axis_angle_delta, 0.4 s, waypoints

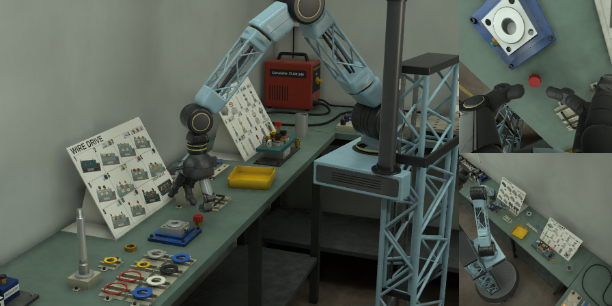R 395 554 58, 1 0 -100, 91 -41 1, 38, tips 0 -32 158, 30 122 159, 0 29 160, -30 125 157. Base. Camera -812 2098 809, 55 -78 -28, -82 -57 -1

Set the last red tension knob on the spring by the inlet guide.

position: 0.0 -0.1 -3.4; rotation: 0.86 -0.50 -0.11 0.1; gripper: 3.7; thumb: 0.0 0.0 0.0; index: 0.0 0.3 -0.3; middle: 0.0 0.0 0.0; ring: 0.0 -0.1 0.1
base: 0.0 0.0 0.0
